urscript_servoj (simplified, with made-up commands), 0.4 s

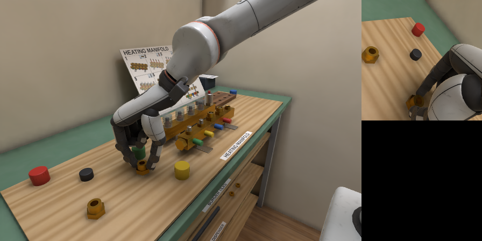R joints -27 2 117 -3 28 -13, 548 278 41, 0 0 -100, 87 50 0, 8, tips 21 45 176, 22 86 178, 9 62 102, -14 58 90, -31 56 82. Torso joints 325. Base. Camera 209 499 321, 63 -66 -41, -73 -68 -2
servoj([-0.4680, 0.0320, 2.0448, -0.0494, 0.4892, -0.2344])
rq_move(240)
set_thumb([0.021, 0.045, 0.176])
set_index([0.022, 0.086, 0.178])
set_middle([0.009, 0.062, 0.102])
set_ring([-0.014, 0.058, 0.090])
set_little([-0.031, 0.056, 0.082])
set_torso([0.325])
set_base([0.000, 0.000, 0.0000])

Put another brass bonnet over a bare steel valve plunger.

servoj([-0.3627, -0.0351, 1.9704, 0.1653, 0.7131, -0.7546])
rq_move(255)
set_thumb([0.023, 0.058, 0.174])
set_index([0.024, 0.073, 0.176])
set_middle([0.009, 0.062, 0.097])
set_ring([-0.014, 0.059, 0.086])
set_little([-0.030, 0.056, 0.079])
set_base([0.000, 0.000, 0.0001])
